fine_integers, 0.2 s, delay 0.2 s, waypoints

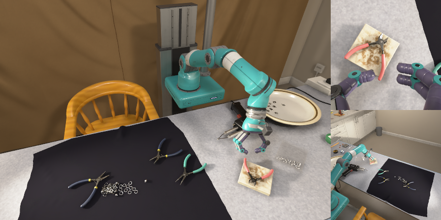R 682 -47 829, 40 -21 -89, -26 -96 10, 29, tips 0 -22 108, 10 21 109, -10 21 109. Camera 1007 -442 1351, -76 23 -61, 31 95 -2
68175,-4720,82921,28868,-3527,6517,2922,0,-2242,10779,967,2117,10914,-967,2124,10898

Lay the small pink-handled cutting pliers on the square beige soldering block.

67524,-4403,86257,28918,-3510,6431,2980,0,-2215,10847,967,2186,10979,-967,2080,10919
